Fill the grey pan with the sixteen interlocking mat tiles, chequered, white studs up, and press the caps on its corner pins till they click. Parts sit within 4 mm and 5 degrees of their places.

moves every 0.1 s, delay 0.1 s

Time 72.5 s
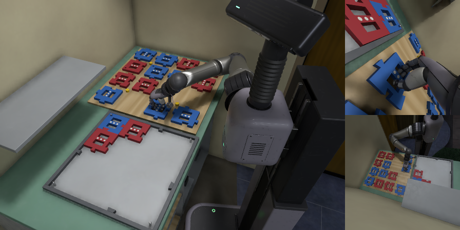C544 R483699471505599511408500539017t511523605i518553605m503552605r491536547e566657494

hold
Rt501507500i502495500m502500500
Rt501508498i500497499m500497498r500500501
Rt502519493i498492497m500491496r500500498
Rt504528487i497487494m499486493
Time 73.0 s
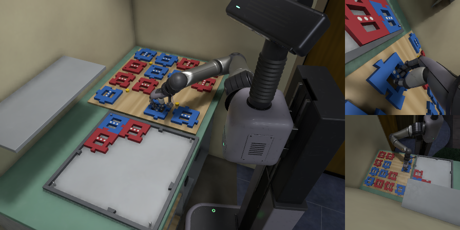C544 R483699471505599511408500539011t512527605i520551606m505551605r492534555e566657494

R496502496t504529486i497485494m499486493r500500498
Rt504530486i498484494m499485493r500500498
R496499497r500500498
R496496497r500500498
R496491497r500500498
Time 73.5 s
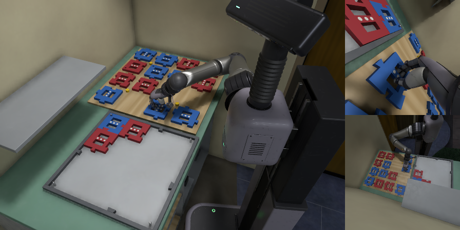C544 R483698471505599511408500539010t512527605i522549606m506550605r492534551e566656494

R496486497
R493486495500498500500m498484492r500500498
R487489492500495500500
R479492487500490500500
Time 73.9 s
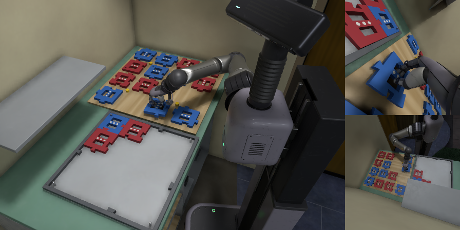C544 R482694470504599511407500537010t512527605i522548605m509550605r492534549e564655495

R472494484500485500500t506531486r500501498
R466495480500482500500
R461496476500479500500
R459497473500477500500
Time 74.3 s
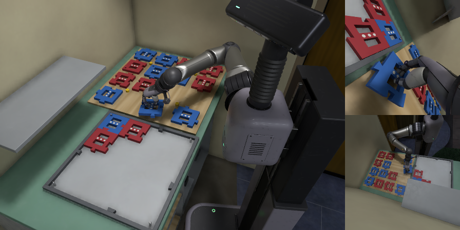C544 R474692466502599512402500520010t512527605i522548605m509550605r492535547e555640497

R458499471500476500500t507531485m495484491r499501499e467456494
R459500470500476500500e467464490
R460501469499476500500e468471488
R461502468499476500500
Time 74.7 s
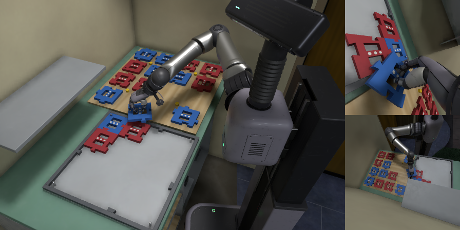C544 R461691456500599513400501493010t514527605i522549606m509550605r491536546e539622492

R461502467499476500500
R460501466500476500500
R461500466500476500500
R461499464500476501500
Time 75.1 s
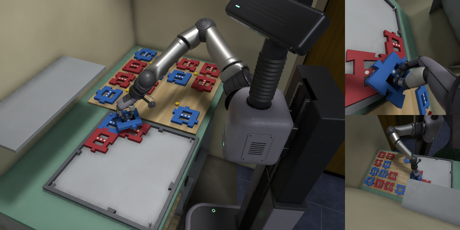C544 R449691446497599512406501466010t514527605i522549606m509550605r491536546e525614484

R462500462500476501500
R464501459500476501500
R465501458500476501500e474515486
R466501457500476501500t506531485
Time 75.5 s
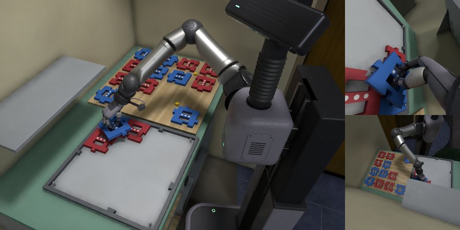C544 R437691433494599511418501442010t514527605i522549606m509550605r491536546e512614475

R466502456499476500500
R467503455499476500500
R468505454500476500500
R471506455500476500500
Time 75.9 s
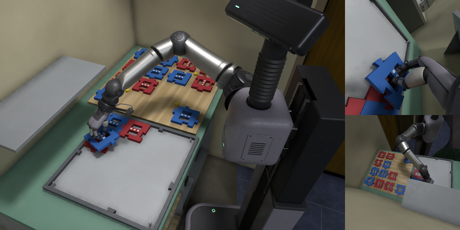C544 R427692419491599508437501423010t516527605i522549606m508549605r491536546e501623468

R474506457500477501500
R478507461499480501500
R483507468499484501500
R488508477500489500500
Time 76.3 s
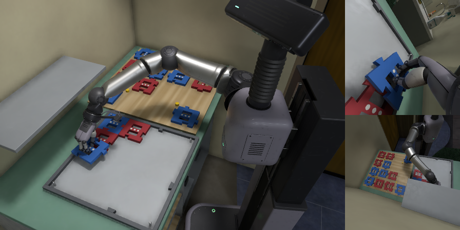C544 R420693406489599505456500410010t517527605i522549606m508548604r491536546e493632457

R492508486
R494508493
R496508498
hold
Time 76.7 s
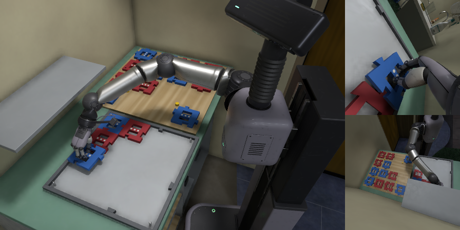C544 R418695403489599505461500408010t517527605i522549606m508548604r491536546e491635453

Ri495485493m496486493
hold
hold
hold
